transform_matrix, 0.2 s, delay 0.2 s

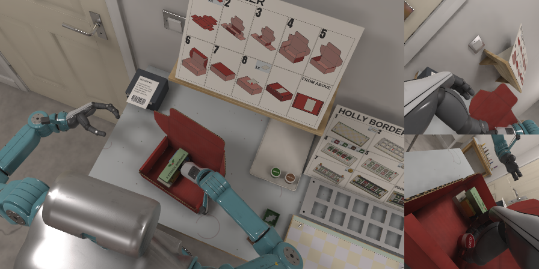R 396 -39 885, 31 -5 -95, 15 99 0, 27, tips 15 24 124, 21 66 125, 4 65 124. L 382 264 1041, -6 -100 -1, -100 6 0, 60, tips 15 -10 124, 21 -84 125, 4 -84 125. Base. Camera 9 -245 2281, 35 17 -92, 44 -90 0
right matrix: -0.938 0.148 0.315 0.396 0.141 0.989 -0.046 -0.039 -0.318 0.001 -0.948 0.885; gripper: 0.027; thumb: 0.015 0.024 0.124; index: 0.021 0.066 0.125; middle: 0.004 0.065 0.124
left matrix: -0.003 -0.998 -0.063 0.382 -0.006 0.063 -0.998 0.264 1.000 -0.002 -0.006 1.041; gripper: 0.060; thumb: 0.015 -0.010 0.124; index: 0.021 -0.084 0.125; middle: 0.004 -0.084 0.125
base: 0.000 0.000 0.000

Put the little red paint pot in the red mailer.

right matrix: -0.937 0.148 0.317 0.397 0.141 0.989 -0.045 -0.039 -0.320 0.002 -0.947 0.881; gripper: 0.012; thumb: 0.015 0.033 0.123; index: 0.021 0.060 0.124; middle: 0.004 0.063 0.124
left thumb: 0.015 -0.009 0.124; index: 0.021 -0.085 0.125; middle: 0.004 -0.085 0.125
